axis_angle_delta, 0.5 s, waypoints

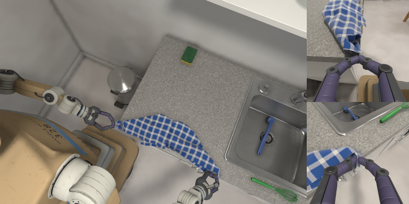R 215 -689 938, 58 -47 -67, -63 -78 0, 0, tips 0 -9 147, 0 7 148. L 229 -133 936, 8 -81 -58, -100 -9 -1, 0, tips 0 6 145, 0 -3 143. Camera 141 -389 1956, 27 12 -96, 43 -90 1

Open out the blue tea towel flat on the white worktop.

right position: 1.1 0.1 0.0; rotation: 0.05 0.05 1.00 1.2; thumb: 0.0 3.0 -1.8; index: 0.0 -4.1 -2.9
left position: 0.0 0.0 0.1; rotation: -0.01 0.01 -1.00 0.1; thumb: 0.0 -1.6 -0.9; index: 0.0 2.1 -1.2
